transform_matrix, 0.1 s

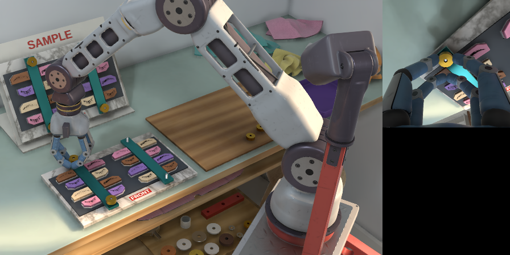R 877 91 47, -3 6 -100, -91 -42 0, 20, tips 18 -18 147, 18 18 147, -18 7 143, -18 -7 143. Base. Camera 94 1056 1051, 34 -73 -59, -89 -46 5
matrix: 0.419 -0.907 -0.030 0.877 -0.906 -0.420 0.058 0.091 -0.066 0.003 -0.998 0.047; gripper: 0.020; thumb: 0.018 -0.018 0.147; index: 0.018 0.018 0.147; middle: -0.018 0.007 0.143; ring: -0.018 -0.007 0.143
base: 0.000 0.000 0.000

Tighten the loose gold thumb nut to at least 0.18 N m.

matrix: 0.371 -0.928 -0.027 0.877 -0.926 -0.372 0.060 0.091 -0.066 0.003 -0.998 0.047; gripper: 0.021; thumb: 0.018 -0.019 0.147; index: 0.018 0.019 0.147; middle: -0.018 0.008 0.143; ring: -0.018 -0.007 0.142
